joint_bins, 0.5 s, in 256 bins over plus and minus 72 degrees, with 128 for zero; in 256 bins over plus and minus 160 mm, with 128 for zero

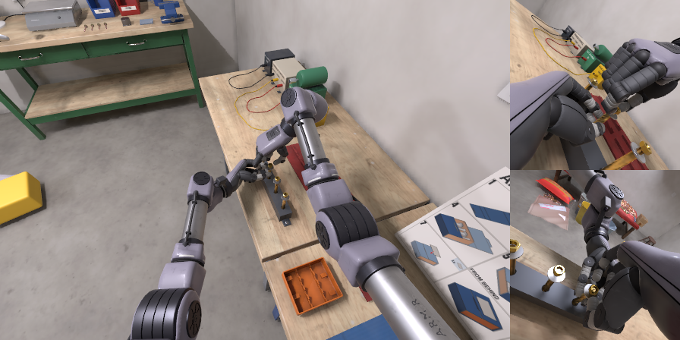R joints 63 2 48 40 -106 -76, 662 -187 898, 0 0 -100, 4 100 0, 13, tips 15 26 108, 23 66 110, 5 43 74, -11 40 66, -27 37 59. L joints 51 -19 35 71 -52 -3, 660 -182 870, -24 -96 -16, -97 25 0, 5, tips 15 -38 124, 21 -57 125, 5 -58 125, -12 -43 56, -28 -41 51. Torso joints 350. Base. Head -16 52. Camera 233 -20 1457, 60 -17 -78, -27 -96 0

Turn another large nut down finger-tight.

128 128 128 128 128 128 9 128 132 128 127 120 128 128 128 128 128 128 128 128 128 128 128 128 128 128 128 128 0 128 128 128 128 128 128 128 128 128 128 128 128 128 128 128 128 128 128 128 128 128
